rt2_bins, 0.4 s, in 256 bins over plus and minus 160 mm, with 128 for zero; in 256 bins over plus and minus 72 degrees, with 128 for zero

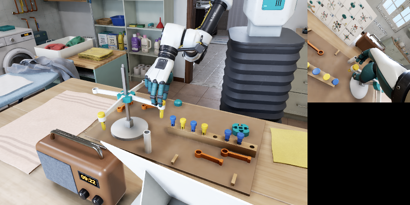R 548 -405 176, 3 -7 -100, 97 -23 4, 38, tips 15 20 125, 23 73 125, 6 73 126, -10 40 66, -21 39 59. Base. Camera 1223 -265 553, -85 -21 -49, -22 97 -4

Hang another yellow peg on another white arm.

0 119 144 161 129 129 133 154 128 128 128 128 128 128 128 128 128 128 128 128 128 128 128 128 128 128
